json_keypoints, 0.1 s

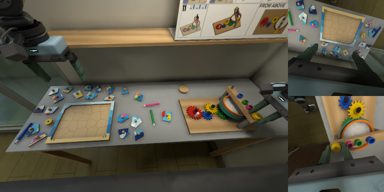R 375 -446 884, -1 0 -100, 100 1 -1, 34. L 490 250 1002, 0 0 -100, 1 100 0, 110. Base. Head -3 51. Camera 211 -4 1237, 62 -3 -78, -5 -100 0
{"right": {"points": [375.4, -445.4, 1004.1, 347.5, -446.1, 884.3, 401.5, -445.7, 883.9]}, "left": {"points": [490.0, 249.8, 1122.4, 490.7, 314.8, 1002.4, 489.6, 184.8, 1002.5]}, "base": [0.0, 0.0, 0.000], "head": [-0.050, 0.899]}

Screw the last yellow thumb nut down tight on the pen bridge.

{"right": {"points": [376.9, -441.6, 1018.5, 349.1, -442.8, 898.6, 403.1, -441.2, 898.3]}, "left": {"points": [486.6, 266.5, 1106.4, 491.5, 311.3, 986.4, 481.9, 221.8, 986.4]}, "base": [-0.1, 0.0, 0.000], "head": [-0.052, 0.899]}
